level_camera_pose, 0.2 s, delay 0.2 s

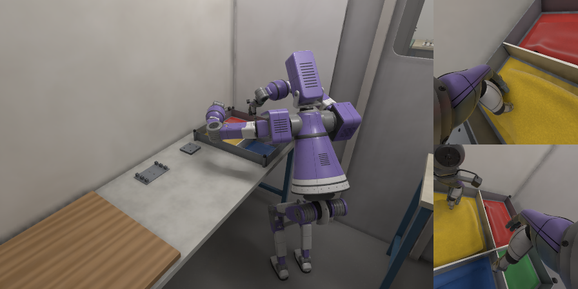R 216 768 1578, 0 100 0, -17 0 99, 89, tips 15 -6 124, 21 99 125, 4 99 125, -12 100 122. L -20 906 1648, 12 97 -21, 49 -24 -84, 26, tips 15 -27 124, 21 -68 126, 4 -68 125, -13 -68 122. Base. Camera 1760, -1 52 85, 100 2 0
R554692645500600500483500599089t500500500i500500500m500500500r500500500 L495727662512597479549476416026t500500500i500500500m500500500r500500500 B500500500

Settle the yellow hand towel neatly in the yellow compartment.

R554692644500600500483500599090 L490713658512597479549475416039t500508500i500493500m500493500r500493500
